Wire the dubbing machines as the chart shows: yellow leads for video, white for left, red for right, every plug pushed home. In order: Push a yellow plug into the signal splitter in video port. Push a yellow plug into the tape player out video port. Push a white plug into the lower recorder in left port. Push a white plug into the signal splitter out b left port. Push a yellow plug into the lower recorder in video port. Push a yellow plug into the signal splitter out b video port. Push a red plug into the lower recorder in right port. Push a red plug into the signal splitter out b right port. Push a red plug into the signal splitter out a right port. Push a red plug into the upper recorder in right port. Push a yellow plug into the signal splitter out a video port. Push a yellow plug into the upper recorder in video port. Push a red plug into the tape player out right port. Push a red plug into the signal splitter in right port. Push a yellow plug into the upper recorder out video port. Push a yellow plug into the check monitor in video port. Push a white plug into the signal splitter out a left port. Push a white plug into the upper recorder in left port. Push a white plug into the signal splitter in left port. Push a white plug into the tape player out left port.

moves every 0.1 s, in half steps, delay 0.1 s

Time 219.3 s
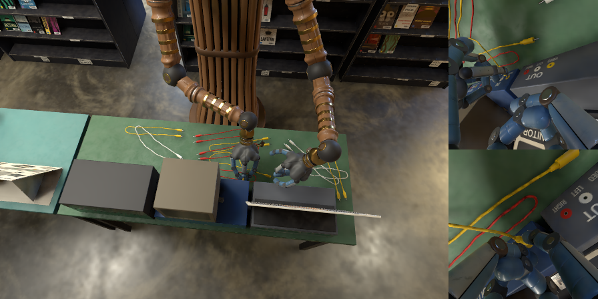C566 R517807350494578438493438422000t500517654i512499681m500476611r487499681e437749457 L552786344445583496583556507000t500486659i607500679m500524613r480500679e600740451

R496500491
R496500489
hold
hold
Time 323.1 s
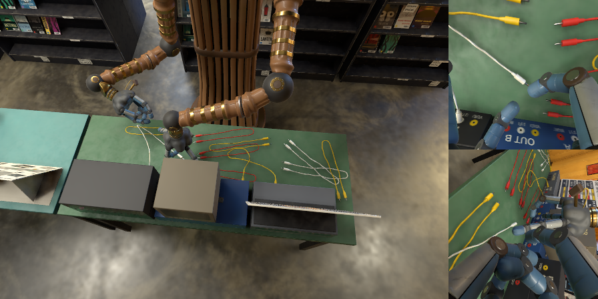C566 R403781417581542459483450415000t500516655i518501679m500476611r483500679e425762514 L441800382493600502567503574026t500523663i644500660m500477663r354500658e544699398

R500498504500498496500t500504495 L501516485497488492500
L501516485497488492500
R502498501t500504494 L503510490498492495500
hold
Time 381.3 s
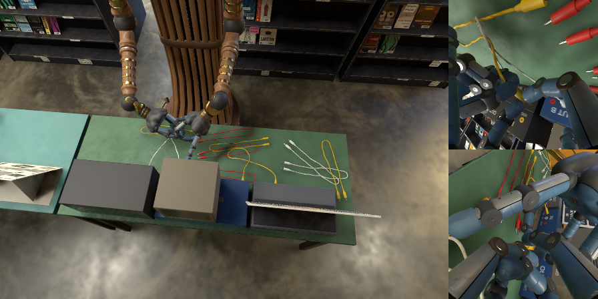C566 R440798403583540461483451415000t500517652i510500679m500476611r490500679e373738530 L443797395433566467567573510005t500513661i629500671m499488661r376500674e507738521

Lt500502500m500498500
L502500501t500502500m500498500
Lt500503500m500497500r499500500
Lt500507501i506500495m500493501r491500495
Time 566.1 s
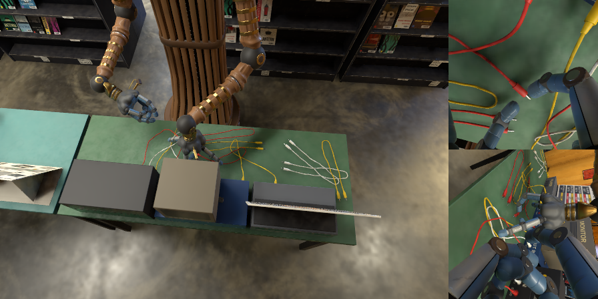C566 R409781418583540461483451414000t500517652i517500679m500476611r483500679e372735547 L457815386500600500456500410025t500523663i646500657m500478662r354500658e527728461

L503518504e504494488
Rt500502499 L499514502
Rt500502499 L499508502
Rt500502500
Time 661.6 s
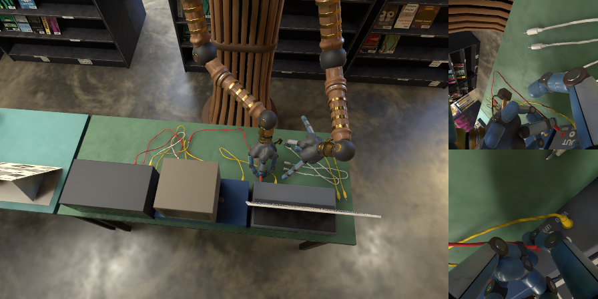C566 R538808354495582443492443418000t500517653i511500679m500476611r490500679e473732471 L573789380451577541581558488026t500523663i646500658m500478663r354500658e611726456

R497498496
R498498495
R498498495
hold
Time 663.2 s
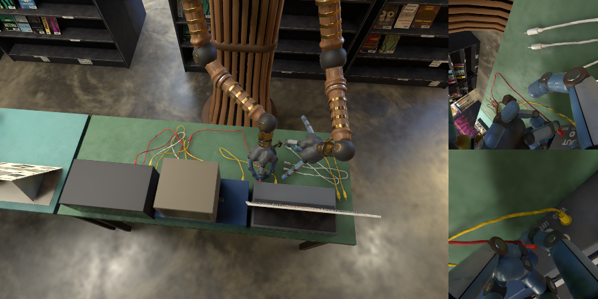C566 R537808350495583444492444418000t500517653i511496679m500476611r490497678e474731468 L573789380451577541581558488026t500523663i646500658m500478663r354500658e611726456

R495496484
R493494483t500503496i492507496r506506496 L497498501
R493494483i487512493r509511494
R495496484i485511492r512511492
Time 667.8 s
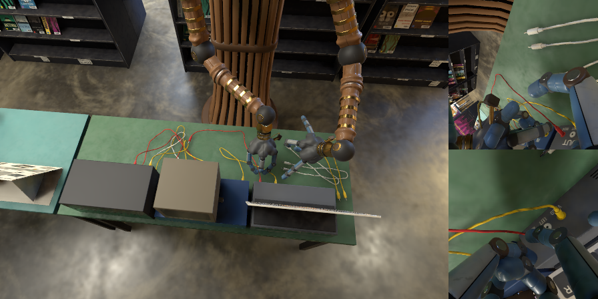C566 R537802356497582443492443418000t500516655i518500679m500476611r482500679e471734475 L572789380452577542581557488026t500523663i646500658m500478663r354500658e627717453

Le536466478
Le534464477
Le532462476
Le530462475
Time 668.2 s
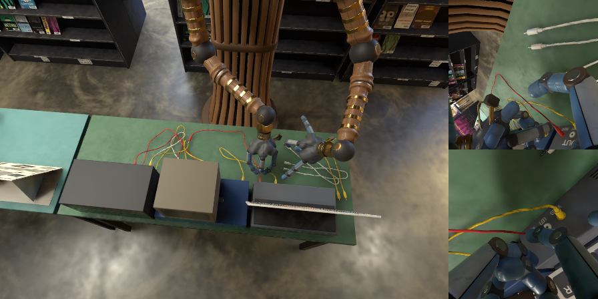C566 R537802356497582443492443418000t500517652i518500679m500476611r482500679e471734475 L573789380452577542581558488026t500523663i646500658m500478663r354500658e636710449

R484486523499498493500t500502498 L495496511493502501500e528476494
R462464555498494486500t500502499 L487496525485506499500
R443454574498490481500 L479496541478510500500
R430456577498490481500t500502500 L473496549473514500500
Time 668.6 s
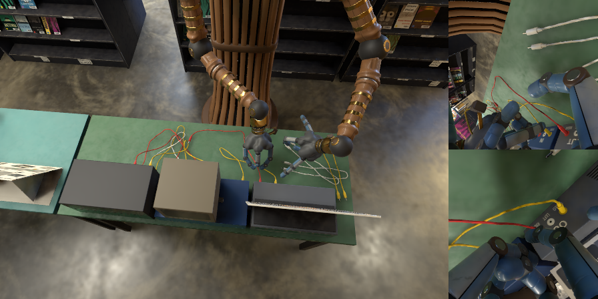C566 R532798363505582443491444418000t500517653i518500679m500476611r482500679e467737485 L571789383453580537581556481026t500523663i646500658m500478663r354500658e642706450

R424462572497490483500t500502500 L472496551470514501500
R421468568499492484500t500502500 L471500548470514501500
R419470564498492481500t500503498 L471502544470514501500e520508559
R415470563497490479500t500504495 L471500544470514501500
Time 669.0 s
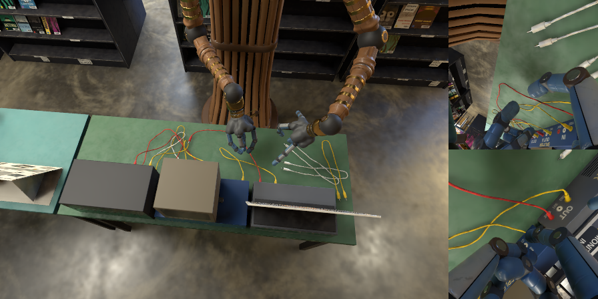C566 R516789379520580443489444418000t500515656i518500679m500476611r482500679e461740511 L565789394456587523577549460026t500523663i646500658m500478663r354500658e646710465

R411472561498488477500 L473498545469514500500
R411472561499486475500t500504494 L472498542469514500500
R410472560499486475500 L472500542475516496500
R407474556497486474500 L472500542481518493500
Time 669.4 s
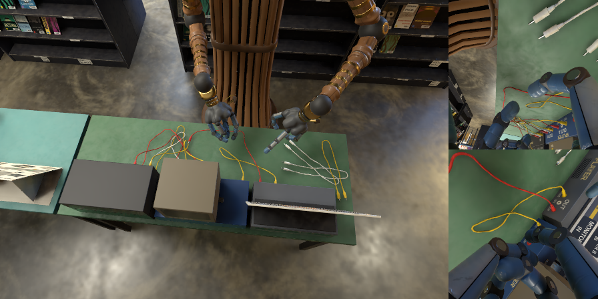C566 R498783392539574445487446417000t500517652i518500679m500476611r482500679e459737532 L559789402458591506572537441026t500523663i646500658m500478663r354500658e651710479

R407476552497486474500 L470504538489518486500
R407478552499486475500t500502498 L470510537496520478500
R407478552499486475500t500502499 L470512534500522473500e478506446
R407480552498486472500 L470514532501520471500
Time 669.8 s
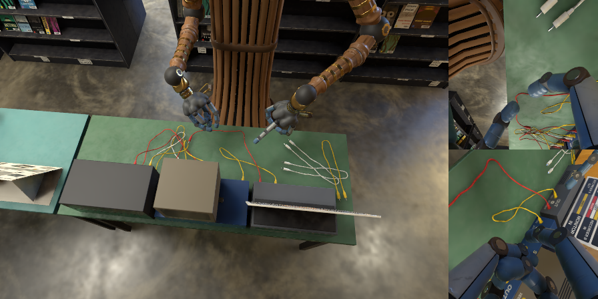C566 R478777404558564449485447416000t500517652i518500679m500476611r482500679e458735541 L553791410471596505566523428026t500523663i646500658m500478663r354500658e651709477

R403480550498486472500t500502499 L470518534503520472500
R400482548497486474500t500502499 L471520535500522473500
R402486543498486477500t500502500 L472522533500522473500
R410490538500488478500t500502500 L472524533501520471500
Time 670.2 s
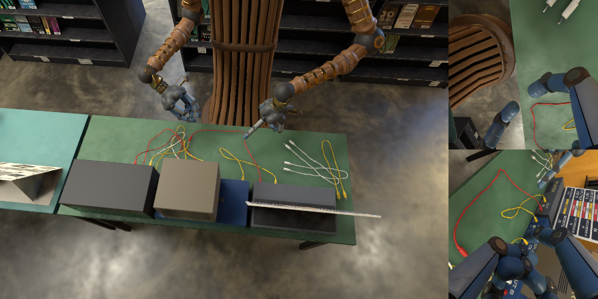C566 R458773414573551455483449416000t500516654i518500679m500475611r482500679e457736539 L548796418493599508557511418026t500523663i646500658m500478663r354500658e644711464

R424492531501490480500t500502498 L474526530500518473500
R442494522498490486500t500504495 L474524525500518478500e441520462
R464496513498494490500t500504494 L480520521501516480500
R485498508t500504495 L487516516501512485500
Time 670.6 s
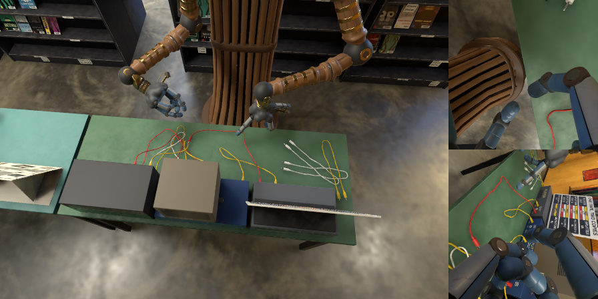C566 R443771420582540459482450415000t500516654i518500679m500476611r482500679e455738528 L543802423513599509546502411026t500523663i646500658m500478663r354500658e632715454

R498498504500498500500t500503496 L493524510500508491500
L496542503
L502546501
L505534503
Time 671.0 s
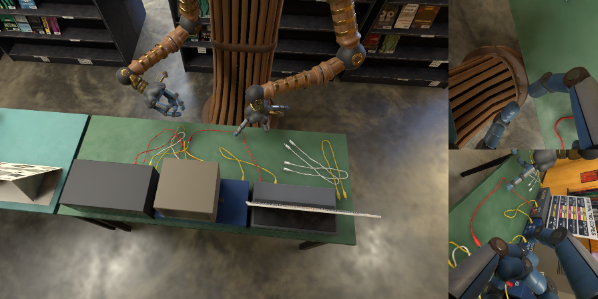C566 R442771421583540460483451415000t500517652i518500679m500476611r482500679e454739526 L542809424519598509542500409026t500523663i646500658m500478663r354500658e625717450

Rt500502499 L505518503
hold
Rt500502499 Lr498500498
Rt500502499
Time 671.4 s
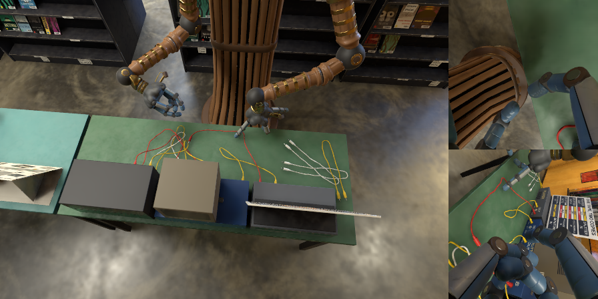C566 R442771420583540460483451415000t500517653i518500679m500476611r482500679e454739526 L542813425519598509542500409026t500523663i646500658m500478663r354500657e625718450

Rt500502500 Lr500501500
Rt500502500 L515500501r501500501e508498506
L538500496
Rt500504495 L552498495
L556498495
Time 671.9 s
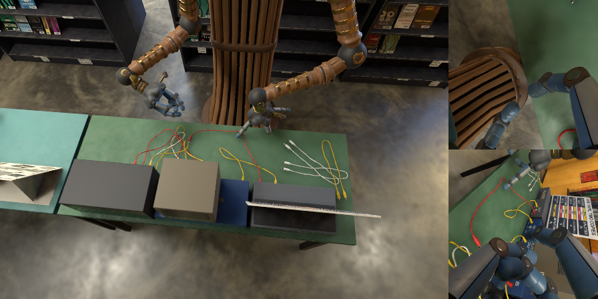C566 R442771420583540460483451415000t500515656i518500679m500476611r482500679e454739526 L546813424519598508542500409026t500523663i646500658m500478663r354500657e628716451

Rt500504494 L556500495
L555498492e538480510
L555496492
L554496491
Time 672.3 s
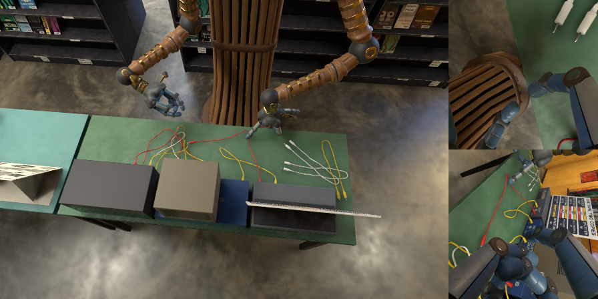C566 R442771420583540460483451415000t500517652i518500679m500476611r482500679e454739526 L558813423518598508542500409026t500523663i646500658m500478663r354500657e638711453

L555498492
Rt500502499 L553500493e531480513
L553500493
Rt500502499 L553500493
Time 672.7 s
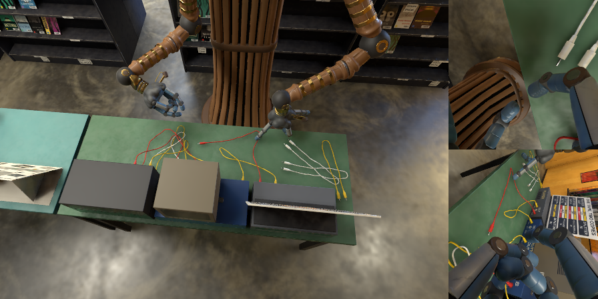C566 R442771420583540460483451415000t500517652i518500679m500476611r482500679e454738526 L571812420518598508542500409026t500523663i646500658m500478663r354500657e646706456

Rt500502499 L538486492
Rt500502500 L512464495
Rt500502500 L497464496
Rt500502498 L496482500
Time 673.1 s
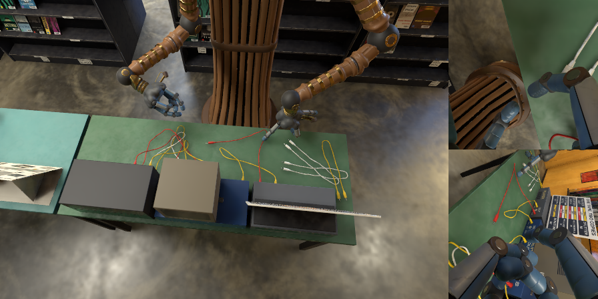C566 R443771420583540460483451415000t500516655i518500679m500476611r482500679e454738526 L578809419518598508542500409026t500523663i646500658m500478663r354500657e652701457

Rt500504495
Rt500504494
Rt500504495
hold
hold
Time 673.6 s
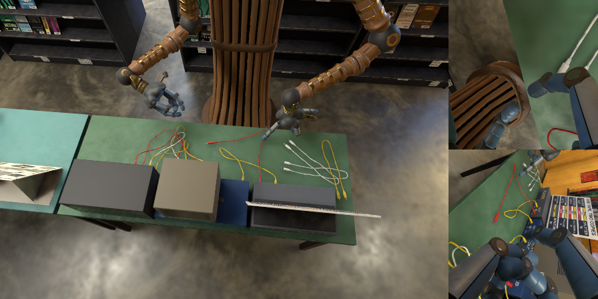C566 R442771420583540460483451415000t500517652i518500679m500476611r482500679e454738526 L578807418518598509542500409026t500523663i646500658m500478663r354500657e652700456

L498498499
L494498495498500499500
Rt500502498 L489498490498502499500e489508495
Rt500502499 L484496483497504501500
L479494476495504502500
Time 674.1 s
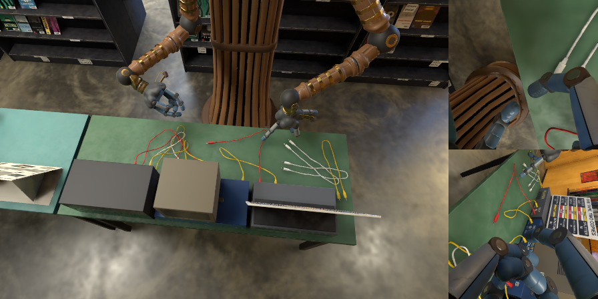C566 R442771420583540460483451415000t500517652i518500679m500476611r482500679e454738526 L577807417519598508541499409026t500523663i646500658m500478663r354500657e651701455

Rt500502499 L474492471495504502500
Rt500502500 L470492467495504502500e476510481
Rt500502500 L464492460495504502500
Rt500502498 L459490457493506501500
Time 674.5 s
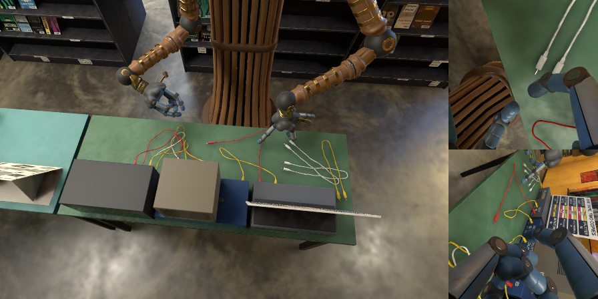C566 R442771420583540460483451415000t500516655i518500679m500476611r482500679e454738526 L571805410518598504538497408026t500523663i646500658m500478663r354500657e647703452

Rt500504495 L451486455492506503500e466512474
Rt500504494 L447486453491506504500
Rt500504495 L443486453491508504500e462514474
Rt500503496 L438484453491508504500
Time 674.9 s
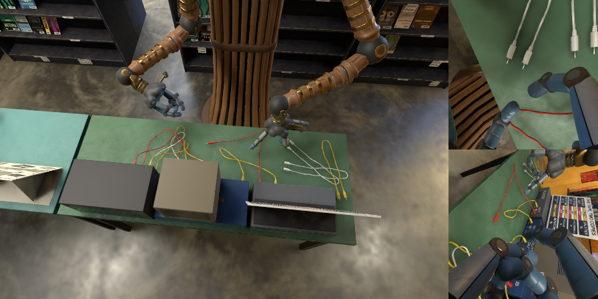C566 R442771420583540460483451415000t500516654i518500679m500476611r482500679e454738526 L561803399516599499535493406026t500523663i646500658m500478663r354500657e639705445

L436482454491506504500e453516472
L431480454491508504500e450516475
L427480459491508504500e445516475
Rt500502499 L423480462493506505500e445514477
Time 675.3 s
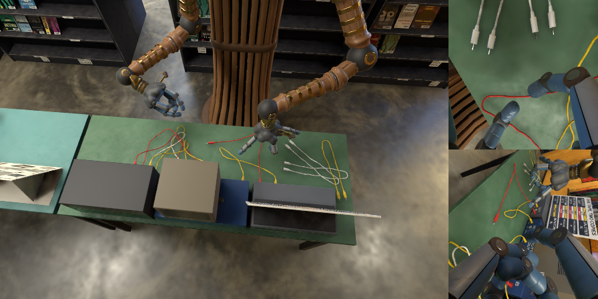C566 R442771420583540460483451415000t500517652i518500679m500476611r482500679e454739526 L546799388513599493529489405026t500523663i646500658m500478663r354500657e629708439

L421482465493508505500e443516480
Rt500502499 L421482470492508507500e441516484
Rt500502499 L421482474495506506500e440516486
Rt500502500 L420482480495506506500e439516487
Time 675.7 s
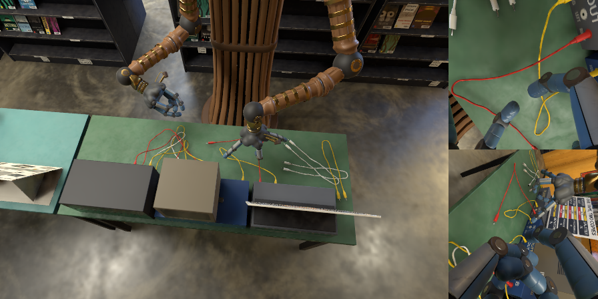C566 R442771420583540460483451415000t500517653i518500679m500476611r482500679e454738526 L529796380509599488524486404026t500523663i646500658m500478663r354500657e616712434

Rt500502500 L420484487495508506500e439516492
L424488491496508507500e439516496
Rt500504495 L426490496497506505500e439516501
L429492503499506506500e438516503
